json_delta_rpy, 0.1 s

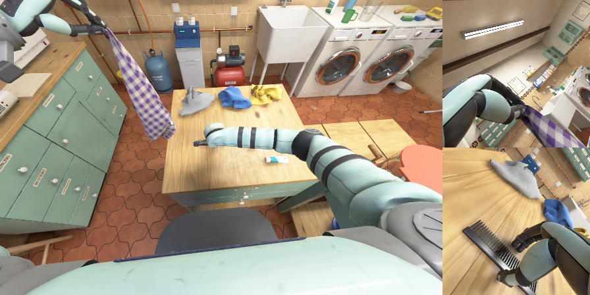R 505 -18 832, 0 0 -100, 100 -9 1, 43, tips 13 11 104, 18 67 105, 3 67 105. L 475 202 1300, 54 -54 -64, -46 45 -77, 0, tips 14 -41 102, 16 -48 106, 4 -37 101. Base. Head -6 54. Camera 96 -6 1425, 53 -6 -85, -10 -100 1

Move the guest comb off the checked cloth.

{}
